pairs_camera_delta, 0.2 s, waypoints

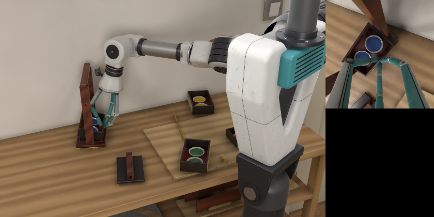R -210 57 1587, -22 86 45, 95 8 31, 0, tips 0 -9 197, 1 3 199, -5 2 199. Base. Camera 878, -1 -87 -50

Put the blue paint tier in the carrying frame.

position x=+0 y=+3 z=+2 rotation rx=+0.0 ry=-0.1 rz=+0.1 grip=+77 thumb thumb_x=+0 thumb_y=+37 thumb_z=-19 index index_x=-48 index_y=-30 index_z=-38 middle middle_x=+49 middle_y=-27 middle_z=-36
